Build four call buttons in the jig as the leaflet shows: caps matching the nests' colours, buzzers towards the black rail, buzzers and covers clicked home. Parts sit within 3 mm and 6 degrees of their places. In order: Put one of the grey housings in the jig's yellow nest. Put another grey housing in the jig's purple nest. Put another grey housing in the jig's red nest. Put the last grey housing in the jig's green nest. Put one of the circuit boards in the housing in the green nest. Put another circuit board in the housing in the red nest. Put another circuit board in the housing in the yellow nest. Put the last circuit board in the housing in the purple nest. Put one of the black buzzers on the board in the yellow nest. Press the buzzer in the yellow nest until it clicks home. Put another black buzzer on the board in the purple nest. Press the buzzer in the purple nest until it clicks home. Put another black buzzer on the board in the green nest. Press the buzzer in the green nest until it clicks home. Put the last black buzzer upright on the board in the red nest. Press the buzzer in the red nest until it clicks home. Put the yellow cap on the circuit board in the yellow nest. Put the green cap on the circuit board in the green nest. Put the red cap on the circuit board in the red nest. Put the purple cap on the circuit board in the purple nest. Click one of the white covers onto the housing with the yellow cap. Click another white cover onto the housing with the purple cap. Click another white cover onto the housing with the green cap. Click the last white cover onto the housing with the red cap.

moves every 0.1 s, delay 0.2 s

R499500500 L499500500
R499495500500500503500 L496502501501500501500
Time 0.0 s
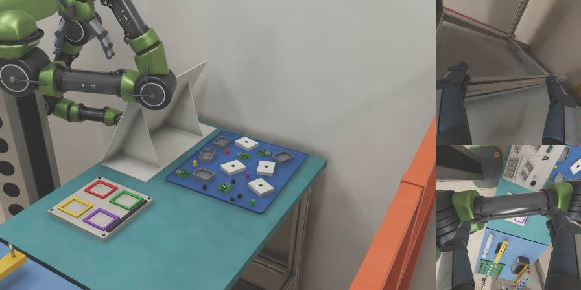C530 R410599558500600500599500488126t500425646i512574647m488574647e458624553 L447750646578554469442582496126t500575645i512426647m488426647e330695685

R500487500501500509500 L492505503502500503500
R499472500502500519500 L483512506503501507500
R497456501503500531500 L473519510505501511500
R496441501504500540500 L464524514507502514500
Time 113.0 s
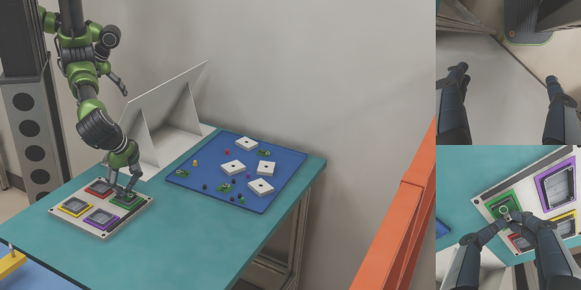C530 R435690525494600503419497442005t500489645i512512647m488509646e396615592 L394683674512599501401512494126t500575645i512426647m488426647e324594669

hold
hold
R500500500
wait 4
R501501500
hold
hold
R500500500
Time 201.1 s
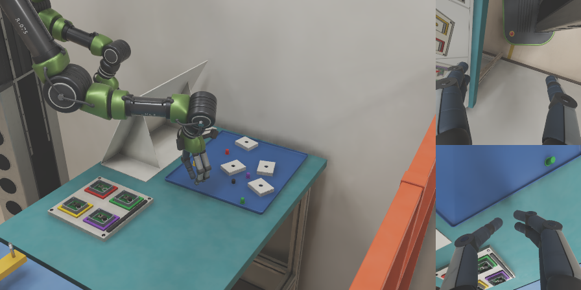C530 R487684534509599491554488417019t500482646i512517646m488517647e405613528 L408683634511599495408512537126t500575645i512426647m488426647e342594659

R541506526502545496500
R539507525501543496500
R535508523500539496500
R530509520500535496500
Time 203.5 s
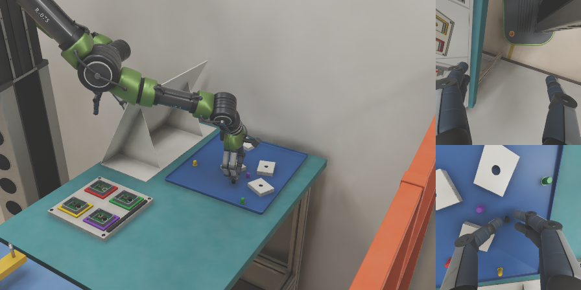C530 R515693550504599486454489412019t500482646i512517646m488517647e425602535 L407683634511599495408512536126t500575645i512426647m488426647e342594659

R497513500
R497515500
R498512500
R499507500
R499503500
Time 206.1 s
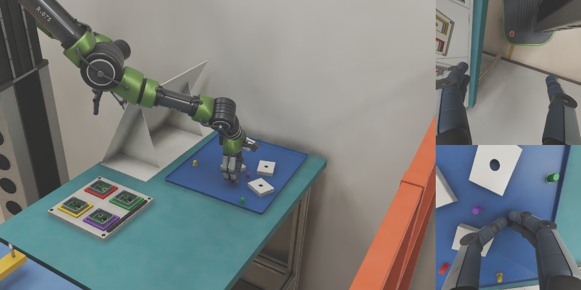C530 R514696550504599486454489412004t500489645i512509646m488512647e426602535 L407683634511599495408512536126t500575645i512426647m488426647e342594659

R441479479500495500500t500505498
R433483475500494500500i500499500
R430487471500494500500
R430490470500493501500m500493497
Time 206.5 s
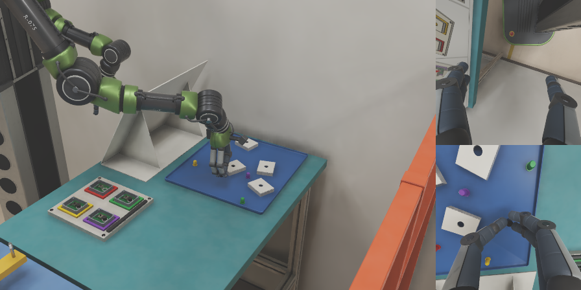C530 R503689547505599486457490410003t500490645i512508646m488512647e408612533 L407683634511599495408512536126t500575645i512426647m488426647e342594659

R431492469500493501500
R431494469499493501500
R430496470499492501500
R429497473499492501500
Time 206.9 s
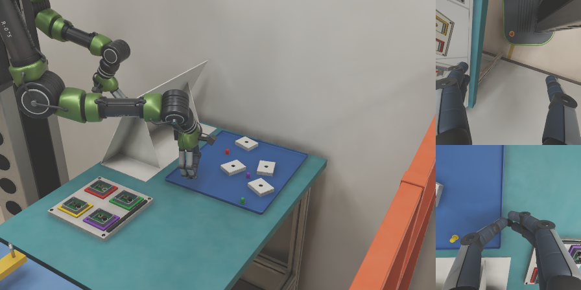C530 R480685537506599487464490407002t500490645i512508646m488512647e384619530 L407683634511599495408512536126t500575645i512426647m488426647e342594659

R428498477500492501500
R428500483500492501500
R428502491500491500500
R432504501500491500500
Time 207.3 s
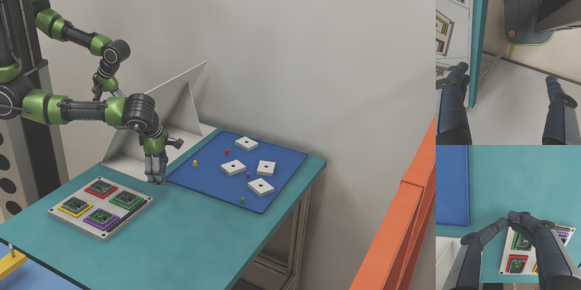C530 R454683528507599487474490404002t500490645i512508646m488512647e358619532 L407683634511599495408512536126t500575645i512426647m488426647e342594659

R439506510500492500500
R448507516499493501500
R457509519499495501500
R466509519500496501500
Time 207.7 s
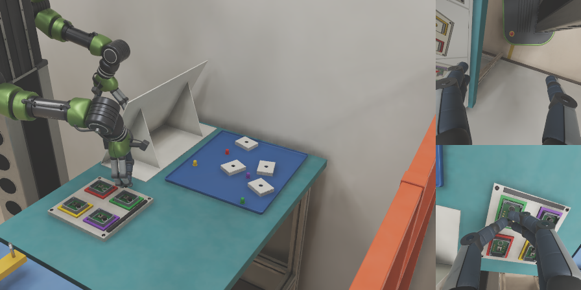C530 R434684528509599488482490402002t500490645i512508646m488512647e343615537 L407683634511599495408512536126t500575645i512426647m488426647e342594659

R474510517500497501500
R482510513
R489510509500498500500
R494507505
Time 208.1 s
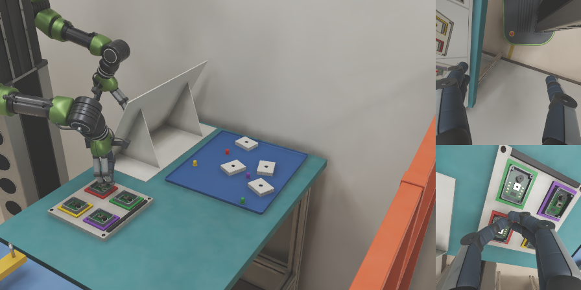C530 R421687534509599488487489401002t500490645i512508646m488512647e332611536 L407683634512599495408512536126t500575645i512426647m488426647e342594659

hold
hold
hold
hold
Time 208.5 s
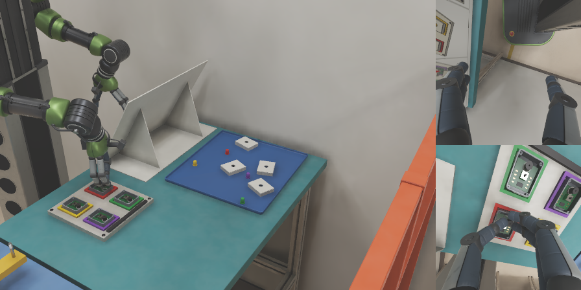C530 R418690536509599488489489401002t500490645i512508646m488512647e329610535 L407683634512599495408512537126t500575645i512426647m488426647e342594659

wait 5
R501501500t500503499m500492497
R502501500
hold
hold
hold
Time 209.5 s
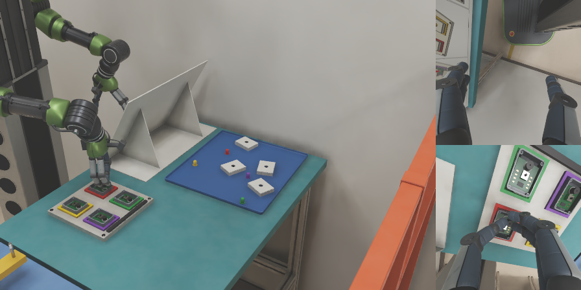C530 R419690536509599488489489401003t500490645i512508646m488511647e329610535 L407683634512599495408512537126t500575645i512426647m488426647e342594659

R500501502499499501500
R500503505497498502500
R500505505
R501508502
R501508500
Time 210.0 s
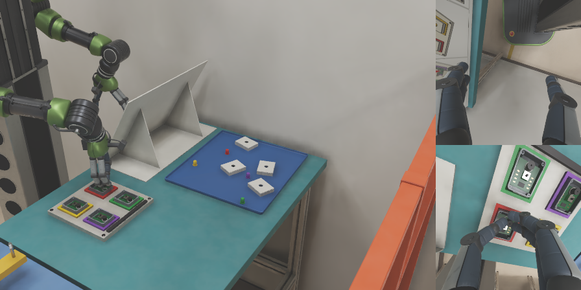C530 R419691537508599487490488401003t500490645i512508646m488511647e330610533 L407683634512599495408512536126t500575645i512426647m488426647e342594659

R501507500
R500505500
hold
hold
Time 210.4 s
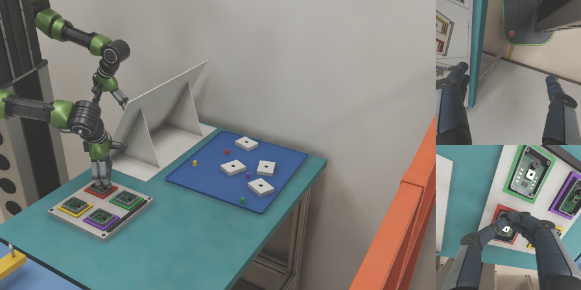C530 R419693538507599486491486401003t500490645i512508646m488511647e331611532 L407683634511599495408512537126t500575645i512426647m488426647e342594659

R500501500
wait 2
Rt500502500m500496499
Rt500499500m500499500
R500500500t500498500i500502500m500501500
Rt500497500i500503500m500502499
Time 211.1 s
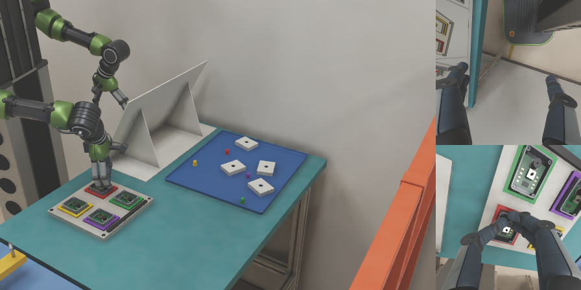C530 R419693538507599486491486401002t500490645i512508645m488512647e331611532 L407683634512599495408512537126t500575645i512426647m488426647e342594659

Rt500496500i500504500m500502499
hold
Rm500501500
Rt500496501
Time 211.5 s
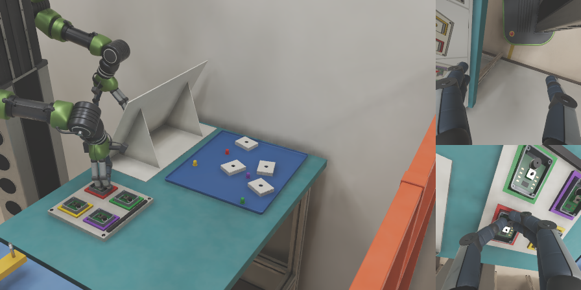C530 R419693538507599486491486401006t500489645i512510645m488514647e331611532 L407683634512599495408512537126t500575645i512426647m488426647e342594659

R500499500
R500497500t500496501m500499500
R500494500t500496501
R501490500
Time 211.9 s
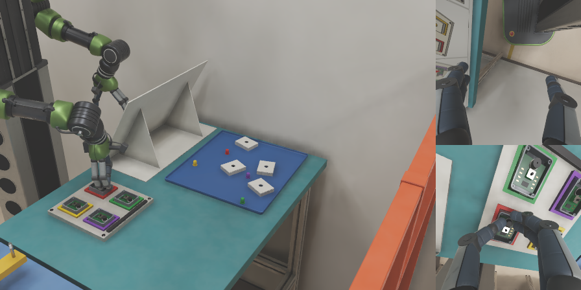C530 R419693538507599486491486401008t500488644i512511645m488515647e331611532 L407683634512599495408512537126t500575645i512426647m488426647e342594659

R501490500t500498501
Rt500500501i500502501
R500497500t500501500
Ri500502501
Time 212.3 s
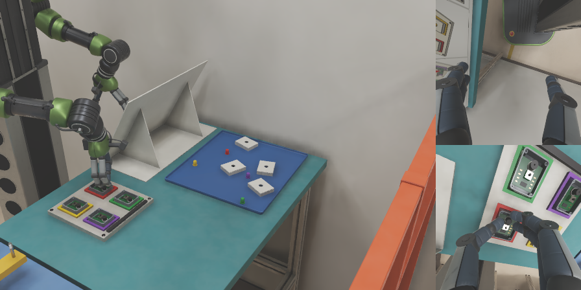C530 R419691538507599486491486401012t500484645i512511645m488514647e330611532 L407683634511599495408512536126t500575645i512426647m488426647e342594659

hold
hold
R498500495504500502500i500501500
R496500490508500504500
R494500486511500506500
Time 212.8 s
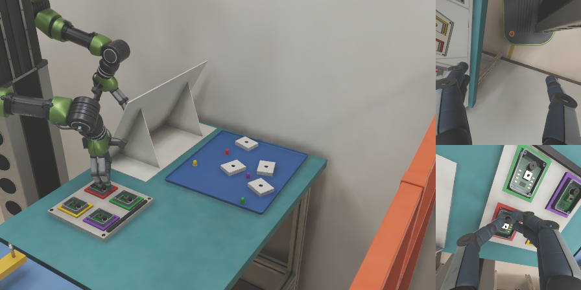C530 R419690538507599486491486401012t500485645i512513646m488514647e330610532 L407683634512599495408512537126t500575645i512426647m488426647e342594659

R494501486512500506500
R496503490509500505500
R498505494
R499505498
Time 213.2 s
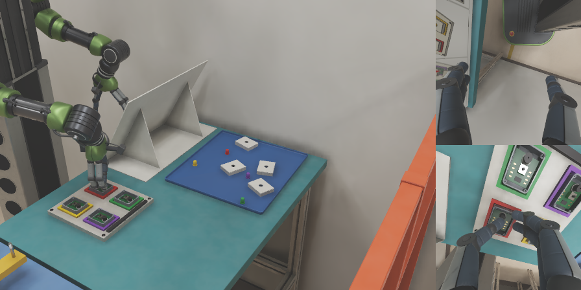C530 R416690534502600498492498400012t500485645i512514646m488514647e334612540 L407683634512599495408512537126t500575645i512426647m488426647e342594659

R499504499
hold
hold
R500501500
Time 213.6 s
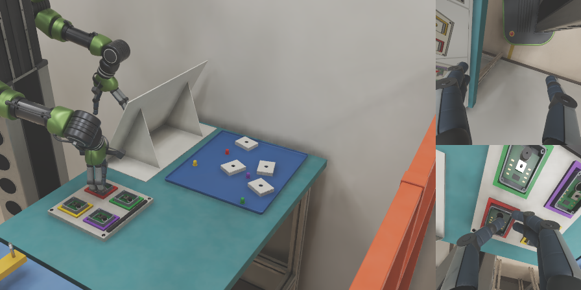C530 R416692533500600500492500400012t500485645i512514646m488514647e336612542 L407683634511599495408512537126t500575645i512426647m488426647e342594659

hold
R500501500
R500500500
R500497500
R500494501499500500500
R502494505496500498500
R505496510492500496500
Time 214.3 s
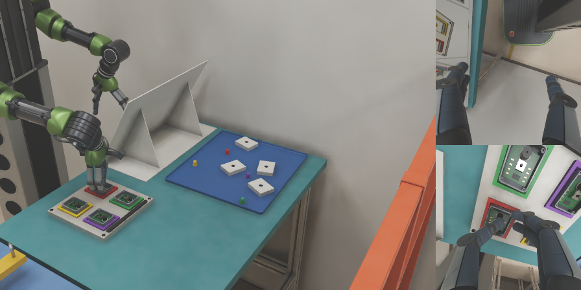C530 R416692533500600500492500400012t500485645i512514646m488514647e336612542 L407683634511599495408512537126t500575645i512426647m488426647e342594659

R507498513489500494500
R508498514488500494500
R505499510492500495500
R503499506
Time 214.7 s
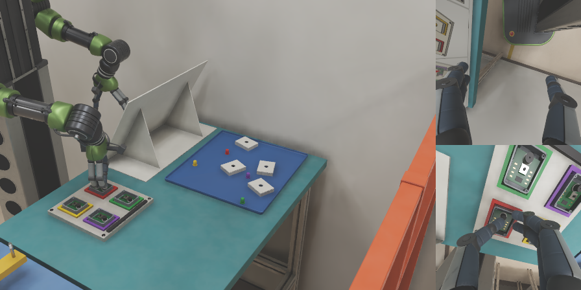C530 R417690535503600493491493401012t500485645i512514646m488514647e333611538 L407683634511599495408512537126t500575645i512426647m488426647e342594659

hold
hold
hold
hold
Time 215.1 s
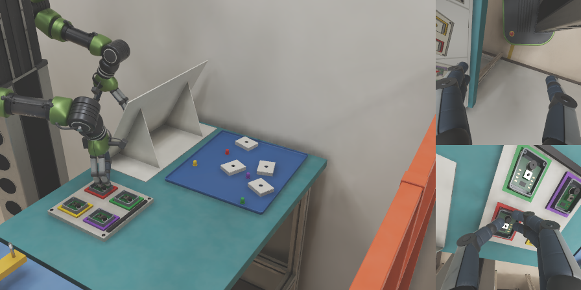C530 R419690538507599486491486401012t500485645i512514646m488514647e330610532 L407683634512599495408512536126t500575645i512426647m488426647e342594659

hold
R498500492505500503500
R496501485511500506500
R496502483513500507500
R498504488511500505500
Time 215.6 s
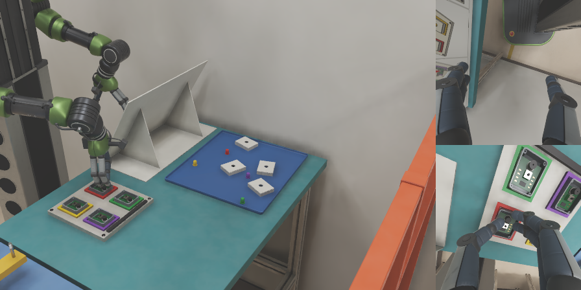C530 R418690537506599488491489401012t500485645i512514646m488514647e330611533 L407683634512599495408512537126t500575645i512426647m488426647e342594659

R499507495506500503500
R499510500
R498512502
R498512503
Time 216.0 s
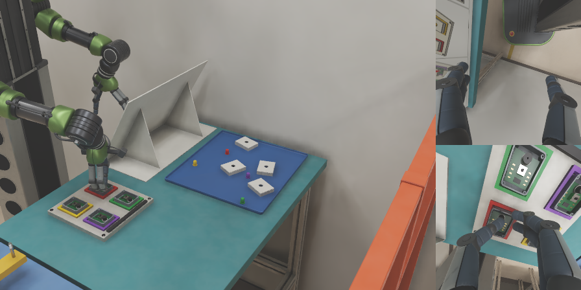C530 R417691533501600500491500400012t500485645i512514646m488514647e336613541 L407683634511599495408512537126t500575645i512426647m488426647e342594659

R498512502t500498501
R499509500
R499502496t500494503
R500494494t500493504
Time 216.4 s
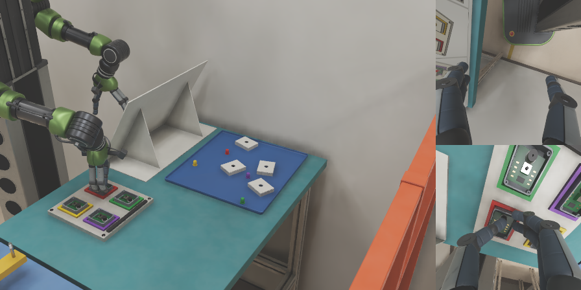C530 R417693535501600501492501400008t500489643i512514646m488514646e337613541 L407683635512599495408513536126t500575645i512426647m488426647e342594659

R500493494t500493504
R500494496t500495503
Rt500499500
Rt500502499
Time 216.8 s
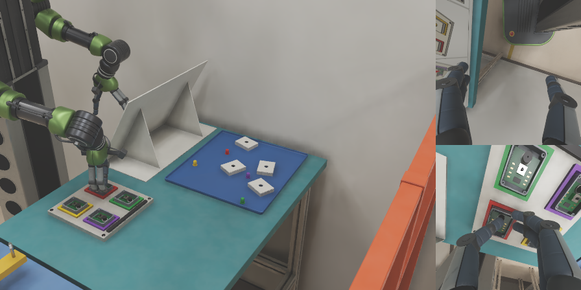C530 R417691533500600500491500400015t500483647i512514646m488514647e337613541 L407683634511599495408512537126t500575645i512426647m488426647e342594659

hold
Rt500502499
R501498500t500504499i500499500m500499500
R501495500t500508497i500495498m500495498
R501494501499497499500t500503499i500498500m500498500
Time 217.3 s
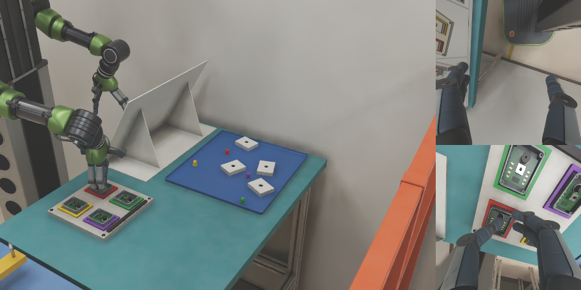C530 R417691533500600500491500400013t500484646i512514646m488514647e337613542 L407683634512599495408512537126t500575645i512426647m488426647e342594659

R501496503497492496500t500507497i500494498m500494498
R500499506496488493500t500497501i500501501m500501501
R500502507495486491500m500502501
R500502508495485491500
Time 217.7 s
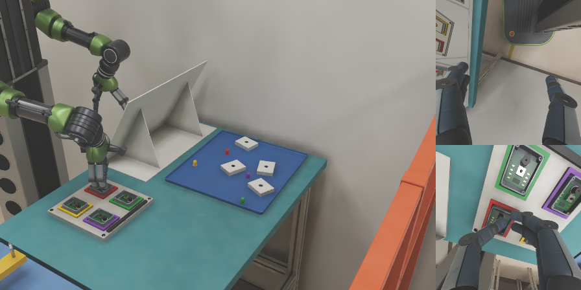C530 R417689533502600499494499400005t500489644i512511646m488511646e336612541 L407683634511599495408512537126t500575645i512426647m488426647e342594659

R501502507494484491500t500498501
R501502508494484491500
R501502507494484490500
R501502506495487492500
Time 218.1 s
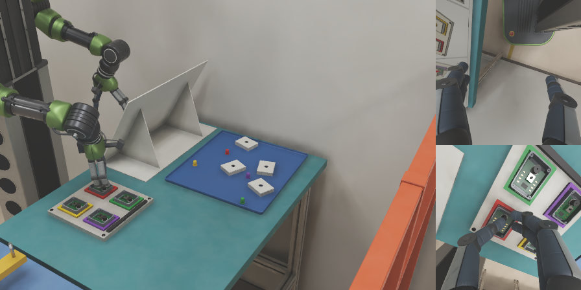C530 R418690536512599494511493401009t500486645i512512646m488512647e332611538 L407683634512599495408512536126t500575645i512426647m488426647e342594659

hold
R501501502499496498500
hold
hold
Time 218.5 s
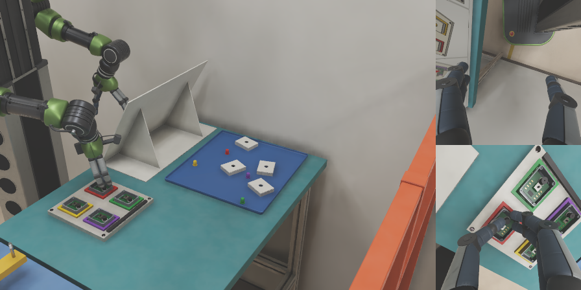C530 R418690537522597490525485404009t500486645i512512646m488512647e328609535 L407683634512599495408512536126t500575645i512426647m488426647e342594659

R500500500
hold
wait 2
R500502499
R500505499
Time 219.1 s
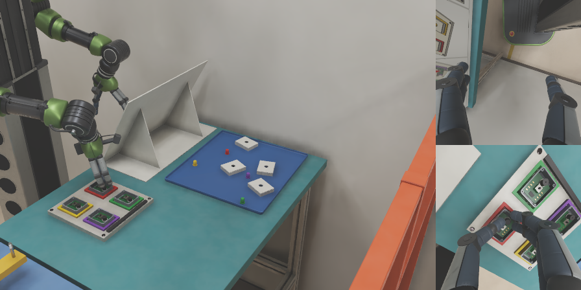C530 R418690538523597491526485405009t500486645i512512646m488512647e328609535 L407683634512599495408512537126t500575645i512426647m488426647e342594659

R500507499
R500508499
R500507500
R500506500
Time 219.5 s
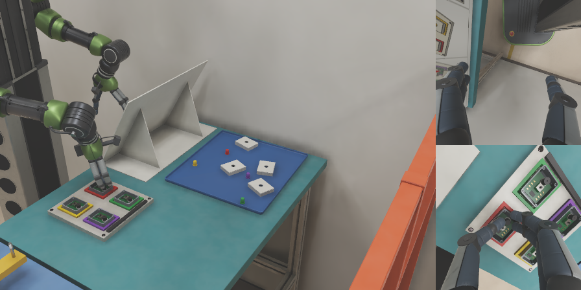C530 R418692538523597491526485405009t500486645i512512646m488512647e328609535 L407683634512599495408512537126t500575645i512426647m488426647e342594659

R500504500
R500503500
hold
hold
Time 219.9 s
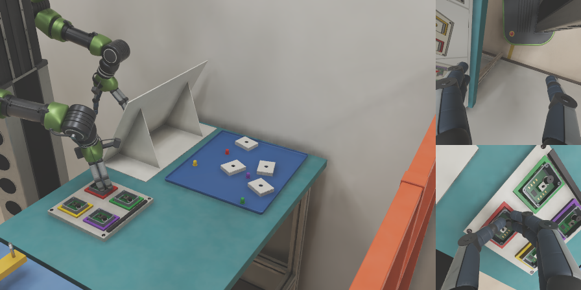C530 R418694537523597491526485405008t500487645i512512646m488512647e329610535 L407683634512599495408512537126t500575645i512426647m488426647e342594659

hold
Rt500503501i500497500m500496500
Ri500496500m500495500
Rt500504500i500496500m500495500
Rt500502499i500499500m500498499
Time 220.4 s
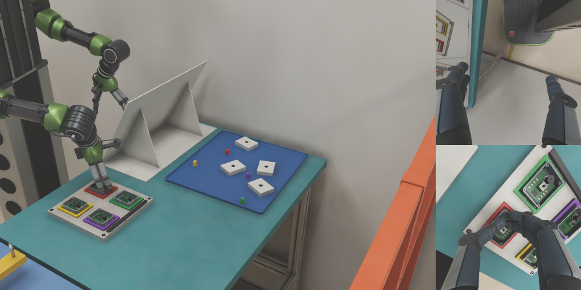C530 R418694537523597491526485405006t500488646i512511646m488512647e329610535 L407683634512599495408512537126t500575645i512426647m488426647e342594659

Rt500504498i500498499m500496498
hold
hold
hold
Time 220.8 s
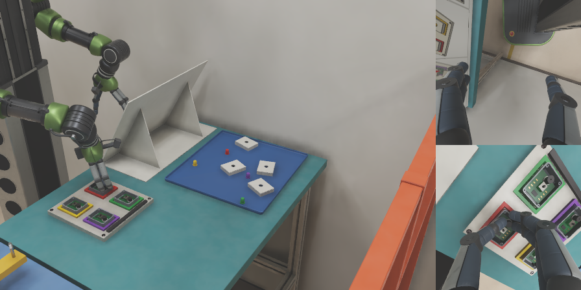C530 R418694537523597491526485405004t500489646i512510647m488511647e329610535 L407683634512599495408512536126t500575645i512426647m488426647e342594659

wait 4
R500499500
R500498500
R500497500
R500496500
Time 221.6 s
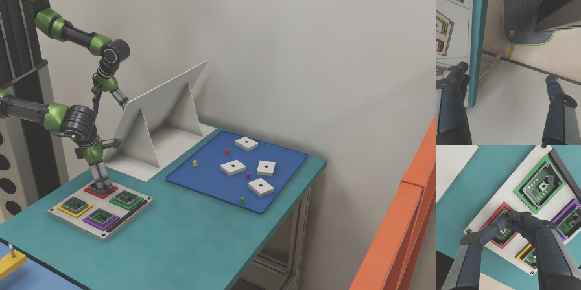C530 R418694537523597491526485405004t500489645i512510647m488511647e329610535 L407683634512599495408512537126t500575645i512426647m488426647e342594659

R501494500
R501493500
R501492500
R500493500
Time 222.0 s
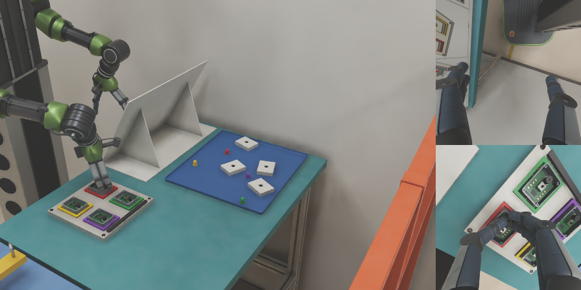C530 R418693538523597491526485405004t500489645i512509646m488511647e328610535 L407683634512599495408512537126t500575645i512426647m488426647e342594659

R500494500
hold
hold
hold
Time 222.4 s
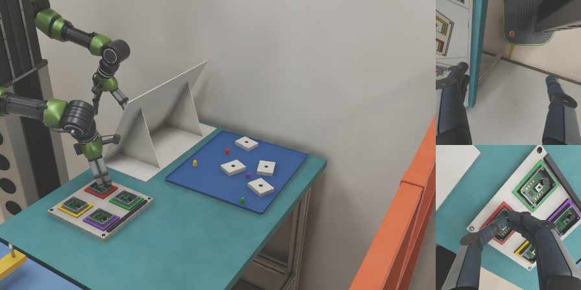C530 R418690538523597491526485405004t500489645i512508646m488512647e328609535 L407683634512599495408512536126t500575645i512426647m488426647e342594659

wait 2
R502495499
R503490498500500499500
R510486495500498496500
R517485491499495493500
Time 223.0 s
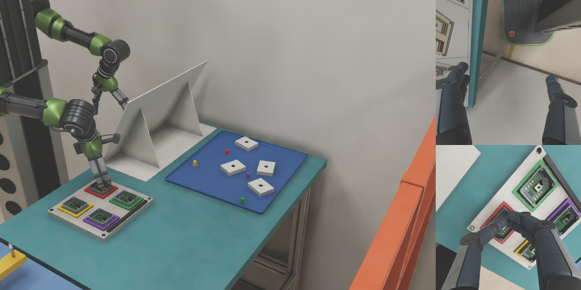C530 R418690538523597491526485405004t500489645i512508646m488512647e328609535 L407683634512599495408512537126t500575645i512426647m488426647e342594659

R527486488499492489500
R535487485499490487500
R541490485499489485500
R544493486499488484500
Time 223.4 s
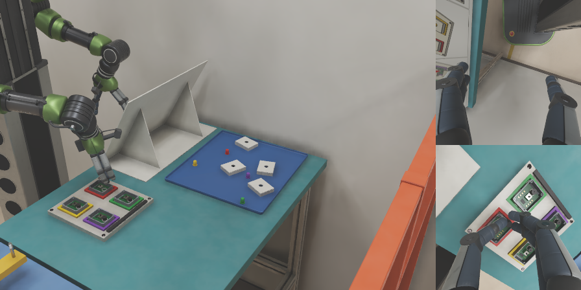C530 R423685535530595491529482406004t500489645i512508646m488512647e329609537 L407683634512599495408512536126t500575645i512426647m488426647e342594659

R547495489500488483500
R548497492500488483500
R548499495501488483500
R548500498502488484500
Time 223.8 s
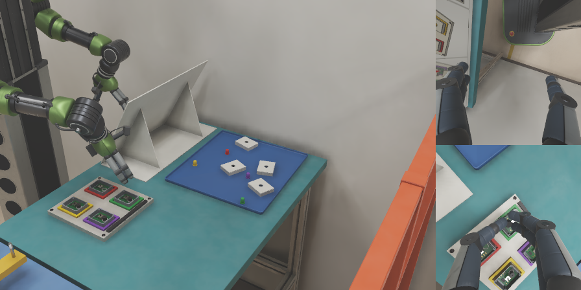C530 R437682531547588496537475411004t500489645i512508646m488512647e336613540 L407683634512599495408512537126t500575645i512426647m488426647e342594659

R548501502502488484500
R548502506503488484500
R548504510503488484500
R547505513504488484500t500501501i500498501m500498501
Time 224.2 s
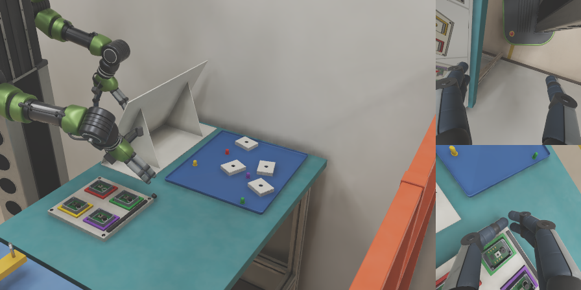C530 R453682530563578504544469416000t500492645i512508646m488508646e346616538 L407683634512599495408512537126t500575645i512426647m488426647e342594659

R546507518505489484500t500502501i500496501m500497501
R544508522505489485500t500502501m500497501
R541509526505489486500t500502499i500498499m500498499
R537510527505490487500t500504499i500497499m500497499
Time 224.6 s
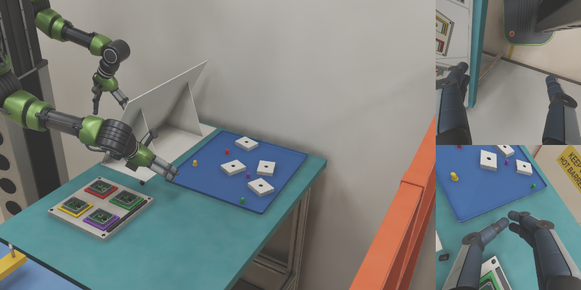C530 R469683534574565516549463421000t500493645i512507647m488507647e357619534 L407683634511599495408512537126t500575645i512426647m488426647e342594659

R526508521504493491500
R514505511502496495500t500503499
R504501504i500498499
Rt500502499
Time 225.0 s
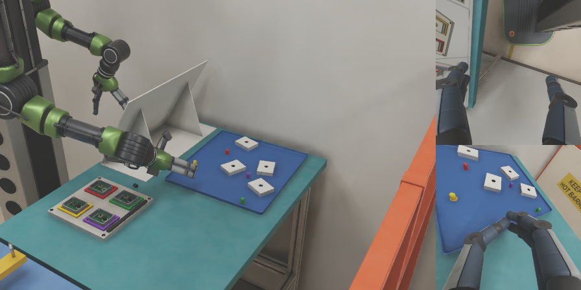C530 R482686542581552528552460425000t500495645i512505647m488505646e368620531 L407683634511599495408512537126t500575645i512426647m488426647e342594659

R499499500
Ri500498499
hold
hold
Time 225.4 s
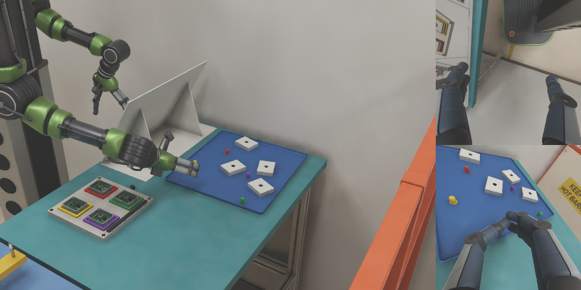C530 R484686543581550530553459425000t500495645i512505646m488505647e369620530 L407683634511599495408512537126t500575645i512426647m488426647e342594659

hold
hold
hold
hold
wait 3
